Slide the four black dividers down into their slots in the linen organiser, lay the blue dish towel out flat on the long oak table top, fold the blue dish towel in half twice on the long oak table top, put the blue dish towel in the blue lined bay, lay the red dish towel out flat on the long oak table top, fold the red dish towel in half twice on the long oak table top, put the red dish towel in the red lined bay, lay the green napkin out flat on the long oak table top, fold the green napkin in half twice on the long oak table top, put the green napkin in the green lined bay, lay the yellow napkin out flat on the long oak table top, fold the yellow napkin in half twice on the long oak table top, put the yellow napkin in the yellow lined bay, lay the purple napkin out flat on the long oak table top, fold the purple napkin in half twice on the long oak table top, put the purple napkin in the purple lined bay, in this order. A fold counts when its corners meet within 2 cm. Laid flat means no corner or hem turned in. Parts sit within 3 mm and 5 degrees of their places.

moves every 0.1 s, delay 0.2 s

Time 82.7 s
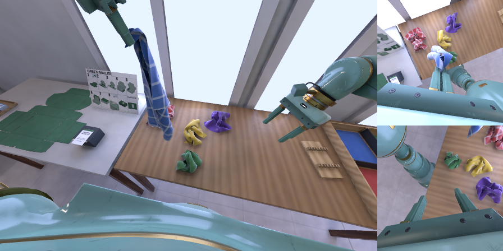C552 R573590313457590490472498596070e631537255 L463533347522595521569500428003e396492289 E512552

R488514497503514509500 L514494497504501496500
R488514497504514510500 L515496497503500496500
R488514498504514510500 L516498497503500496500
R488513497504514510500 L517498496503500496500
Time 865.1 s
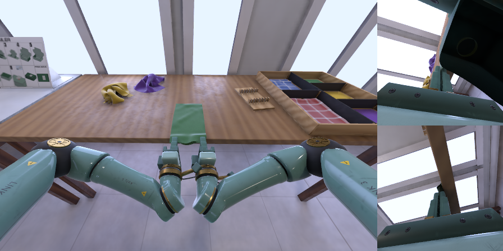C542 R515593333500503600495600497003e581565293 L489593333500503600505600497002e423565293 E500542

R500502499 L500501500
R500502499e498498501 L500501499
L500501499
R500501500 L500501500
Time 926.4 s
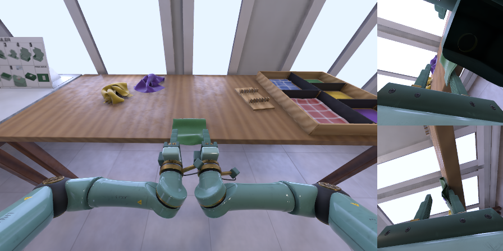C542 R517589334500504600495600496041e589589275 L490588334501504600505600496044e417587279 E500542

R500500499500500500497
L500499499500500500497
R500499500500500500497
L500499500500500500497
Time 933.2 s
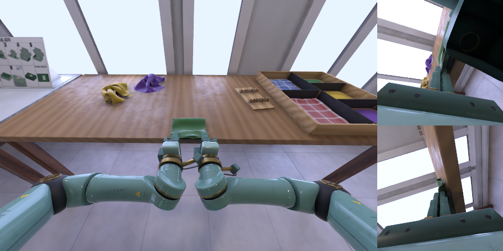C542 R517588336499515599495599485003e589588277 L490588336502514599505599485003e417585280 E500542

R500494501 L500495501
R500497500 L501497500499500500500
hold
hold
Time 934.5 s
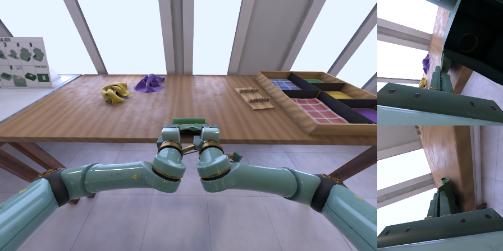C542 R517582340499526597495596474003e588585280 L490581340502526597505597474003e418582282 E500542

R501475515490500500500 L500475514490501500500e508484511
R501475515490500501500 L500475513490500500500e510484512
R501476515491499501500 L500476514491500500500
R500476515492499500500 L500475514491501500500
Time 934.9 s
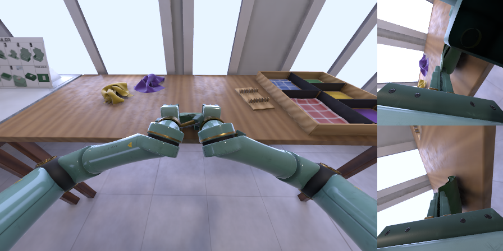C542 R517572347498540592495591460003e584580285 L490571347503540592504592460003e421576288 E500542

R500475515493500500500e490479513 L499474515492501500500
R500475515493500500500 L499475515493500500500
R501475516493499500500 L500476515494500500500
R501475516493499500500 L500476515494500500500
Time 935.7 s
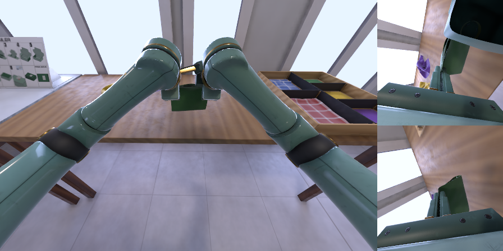C542 R518551361497560580495580440003e574562295 L490551361503560580504580440003e430558296 E500542

R500481511496500500500 L501482511495500500500
R500488507498500500500 L500488506497500500500
R500493503499500500500 L500493503
hold
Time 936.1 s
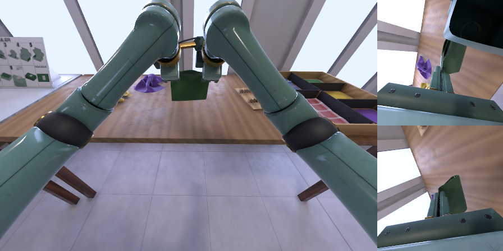C542 R517543367497566575496575434003e569552298 L490542366504566575503575433003e435549299 E500542

R500499499
hold
hold
hold
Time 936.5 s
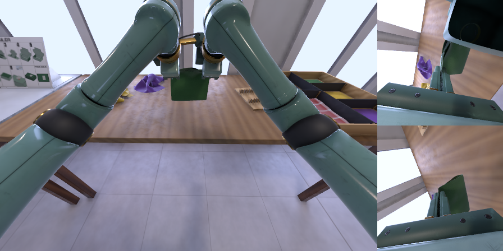C542 R517542367497567575496574433003e568550298 L490541367504567575503574433003e436547299 E500542

hold
hold
hold
hold
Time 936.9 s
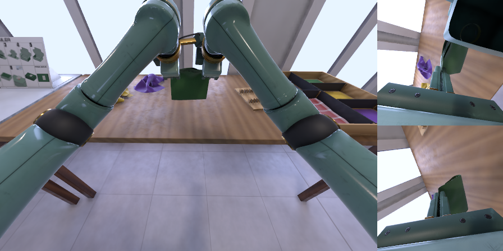C542 R517542367497567575496574433003e568550298 L490541367504567575503574433003e436547299 E500542

hold
hold
hold
R500496499 L500496499
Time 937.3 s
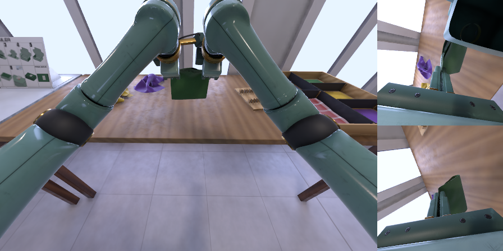C542 R517542367497567575496574433003e568550298 L490541367504567575503574433003e436547299 E500542

R500488499e501488497 L500488498e500487497
R499479498e501477493 L501478497501500500500e500477493
R500472496501500500500e500472491 L501471496e502473491
R500473497e499473491 L500473497e504474491
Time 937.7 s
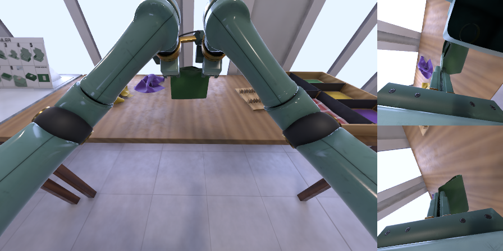C542 R517540368497567575496574433003e568550299 L490540368504566575503575433003e436547299 E500542

R500479500e498476491 L500479500e504477491
R500484501e498479491 L500484501e504481491
R500491501e498485491 L500491501499500500500e504486491
R500498501499500500500e498495495 L500498501e503495495
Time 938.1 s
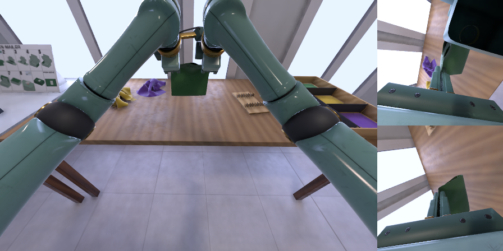C542 R517540373497566575496575434003e567548301 L490539373504566575503575434003e437545301 E500542

hold
hold
hold
hold
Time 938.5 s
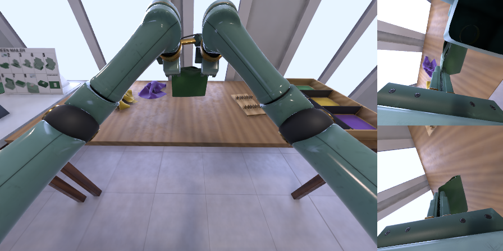C542 R517543376497567574496574433003e567548301 L490543376504567574503574433003e439546301 E500542

hold
hold
hold
hold
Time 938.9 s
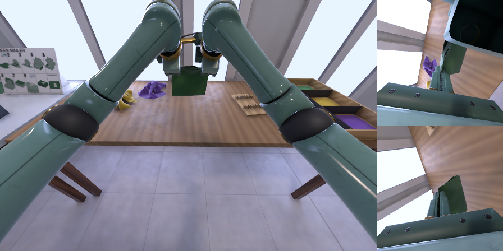C542 R517543376497567574496574433003e567548301 L490542376504567574503574433003e439546301 E500542

hold
hold
hold
hold
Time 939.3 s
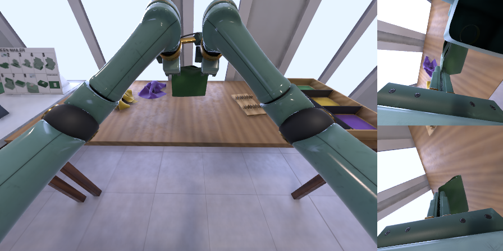C542 R517543376497567574496574433003e567548301 L490542376504567574503574433003e439546301 E500542

hold
hold
B500498500
B501496500
B503494500
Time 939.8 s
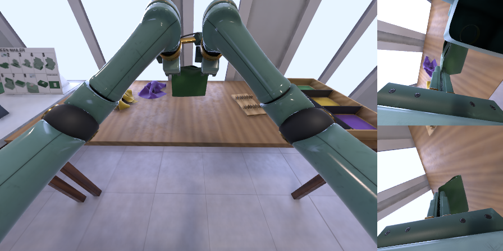C542 R517543376497567574496574433003e567548301 L490542376504567574503574433003e439546301 E500542

B504492500
B504490500
R500499499 B505488500
B506486500
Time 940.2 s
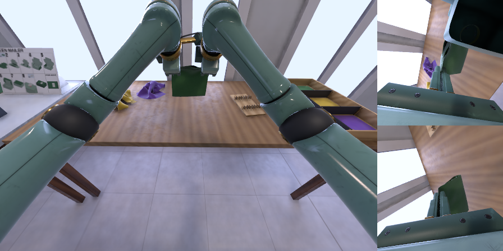C542 R517543376497567574496574433003e567548301 L490542376504567574503574433003e439546301 E500542

B507484500
B508482500
B508480500
B509479500
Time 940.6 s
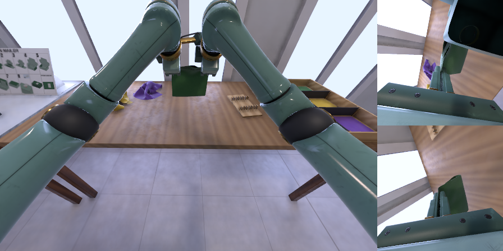C542 R517543376497567574496574433003e567548301 L490542376504567574503574433003e439546301 E500542

B510477500
B511475500
B512473500
B512471500
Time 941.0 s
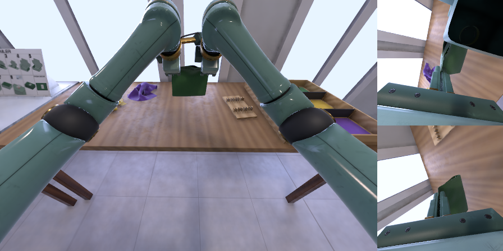C542 R517543376497567574496574433003e567548301 L490542376504567574503574433003e439546301 E500542

B513469500
B513468500
B514467500
B515466500
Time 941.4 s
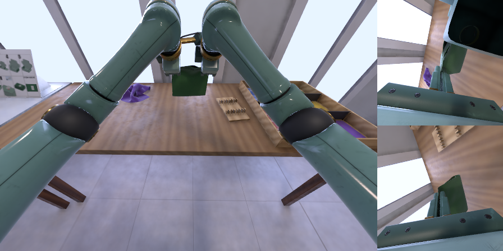C542 R517543376497567574496574433003e567548301 L490542376504567574503574433003e439546301 E500542

B515464500
B516463500
B517462500
B517460500
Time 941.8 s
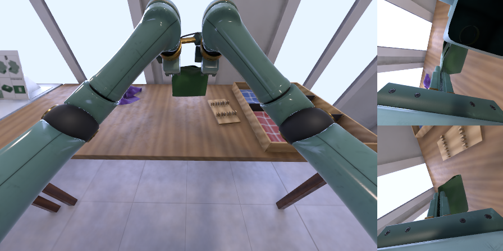C542 R517543376497567574496574433003e567548301 L490542376504567574503574433003e439546301 E500542

B517459501
B518459500
B518458500
B518458500
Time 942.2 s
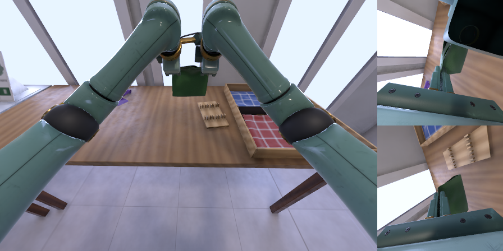C542 R517543376497567574496574433003e566548301 L490542376504567574503574433003e439546301 E500542

B518457500
B519456500
B519455500
B519455500
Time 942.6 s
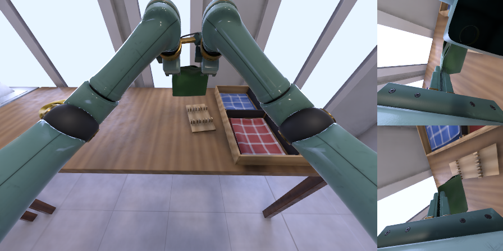C542 R517543376497567574496574433003e567548301 L490542376504567574503574433003e439546301 E500542

B519455500
B519455500
B520455500
B520455500
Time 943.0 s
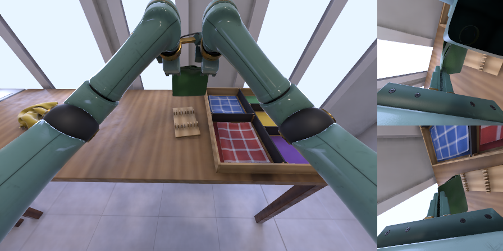C542 R517543376497567574496574433003e567548301 L490542376504567574503574433003e439546301 E500542

B519455500
B519455500
B519456500
B519456500
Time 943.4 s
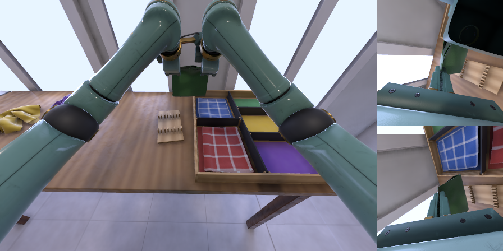C542 R517543376497567574496574433003e567548301 L490542376504567574503574433003e439546301 E500542

B519457501
B518457501
B517458500
B518459500
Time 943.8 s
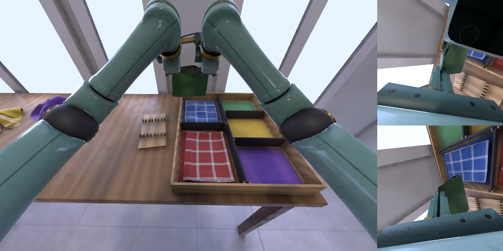C542 R517543376497567574496574433003e566548301 L490542376504567574503574433003e438546301 E500542

B518460500
B517460500
B516461500
B516463500
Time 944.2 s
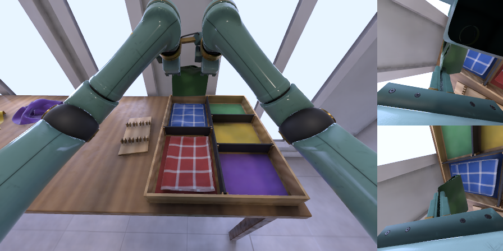C542 R517543376497567574496574433003e566548301 L490542376504567574503574433003e439546301 E500542

B515464500
B515465500
B514467500
B513469500
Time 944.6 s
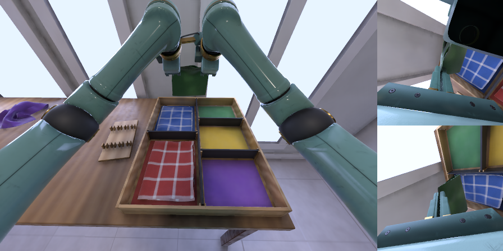C542 R517543376497567574496574433003e567548301 L490542376504567574503574433003e439546301 E500542

B513470500
B513471500
B512473500
B511475500
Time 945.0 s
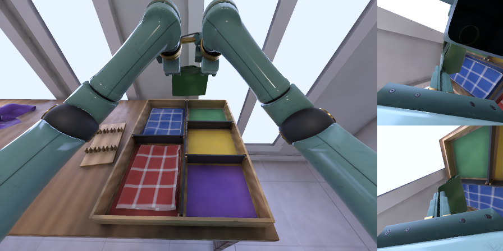C542 R517543376497567574496574433003e567548301 L490542376504567574503574433003e439546301 E500542

B510476500
B509478500
B508480500
B507482500
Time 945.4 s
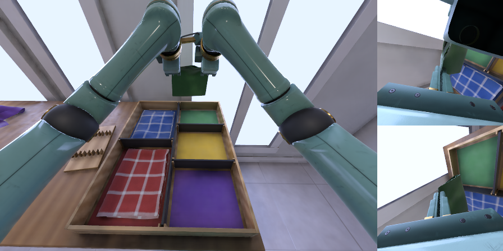C542 R517543376497567574496574433003e567548301 L490542376504567574503574433003e439546301 E500542

B507484500
B506486500
B505488500
B505490500
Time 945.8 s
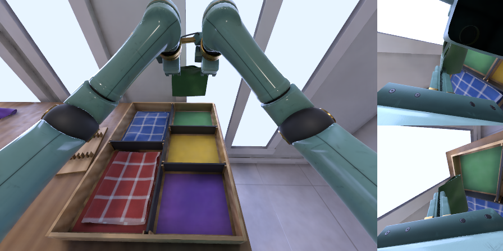C542 R517543376497567574496574433003e566548301 L490542376504567574503574433003e439546301 E500542

B504492500
B502494500
B501496500
hold
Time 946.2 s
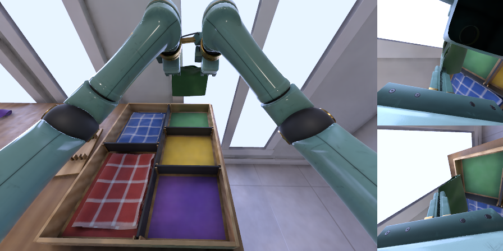C542 R517543376497567574496574433003e566548301 L490542376504567574503574433003e439546301 E500542

hold
hold
hold
hold
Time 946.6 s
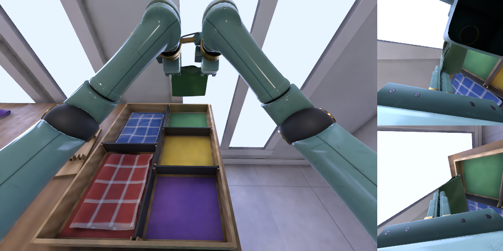C542 R517543376497567574496574433003e567548301 L490542376504567574503574433003e439546301 E500542

R500503502 L500503502
R499508506501501500500 L499507506501500500500
R499514511502501500500 L499514512502501500500
R498519515503501500500 L498519516503502500500
R498521518504501500500 L498522519503502500500
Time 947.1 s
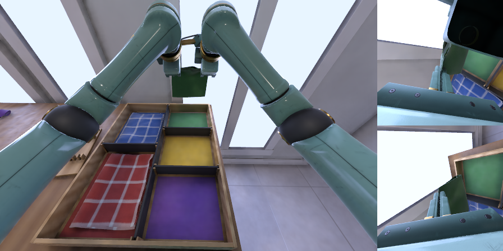C542 R517544378497566575495575434003e566549301 L490543377504566575503575434003e439547301 E500542

R498522518504502500500 L498524520503501499500
R498523516503502500500 L499524518503501499500
R498524514503501500500 L499524515503501500500
R499523511 L499524512
